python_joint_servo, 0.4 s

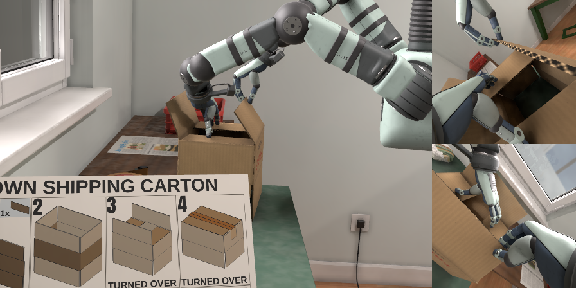R joints 142 12 59 109 57 -8 3, 485 -26 1020, -6 0 -100, 100 6 -6, 2, tips 12 28 103, 17 43 105, 4 43 105, -11 44 104. L joints 123 5 4 68 -52 -45 -43, 548 78 944, -13 -6 -99, -11 99 -5, 81, tips 14 31 89, 18 -110 89, 2 -110 91, -10 -111 87. Torso joints 672. Base. Camera 172 1653 1274, 22 -95 -22, -97 -23 4
right.servo_j([2.479, 0.202, 1.036, 1.900, 0.997, -0.146, 0.045])
right.gripper.move(0.002)
right.move_thumb(0.012, 0.028, 0.103)
right.move_index(0.017, 0.043, 0.105)
right.move_middle(0.004, 0.043, 0.105)
right.move_ring(-0.011, 0.044, 0.104)
left.servo_j([2.139, 0.094, 0.065, 1.192, -0.906, -0.791, -0.742])
left.gripper.move(0.081)
left.move_thumb(0.014, 0.031, 0.089)
left.move_index(0.018, -0.110, 0.089)
left.move_middle(0.002, -0.110, 0.091)
left.move_ring(-0.010, -0.111, 0.087)
torso.move(0.672)
base.move(0.000, 0.000, 0.000)

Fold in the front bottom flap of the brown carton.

right.servo_j([2.409, 0.183, 0.981, 1.845, 0.929, -0.053, -0.030])
right.gripper.move(0.010)
right.move_thumb(0.012, 0.025, 0.103)
right.move_index(0.017, 0.050, 0.105)
right.move_middle(0.004, 0.051, 0.104)
right.move_ring(-0.010, 0.051, 0.103)
left.servo_j([2.135, 0.094, 0.062, 1.193, -0.903, -0.789, -0.743])
left.move_thumb(0.015, 0.030, 0.089)
left.move_index(0.018, -0.110, 0.090)
left.move_middle(0.002, -0.107, 0.093)
left.move_ring(-0.011, -0.112, 0.087)
base.move(0.000, 0.000, 0.001)
